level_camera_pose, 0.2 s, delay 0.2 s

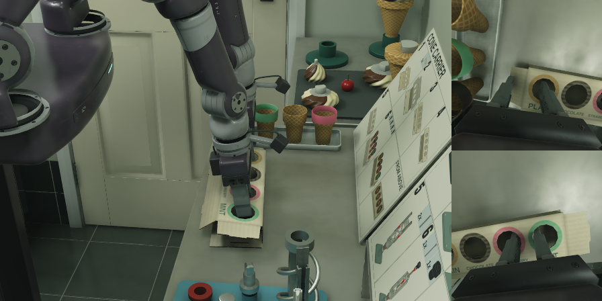R 15 736 1042, 14 99 -2, -7 -1 -100, 30. L 29 727 1240, 12 99 2, -8 3 -100, 53. Base. Camera 777, -1 51 86, 100 3 0
R504684510514599498493499400030 L507682560512599502492503400053 B500500500

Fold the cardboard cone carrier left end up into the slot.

R504684510514599498493499400015 L507684559511599502492503400028
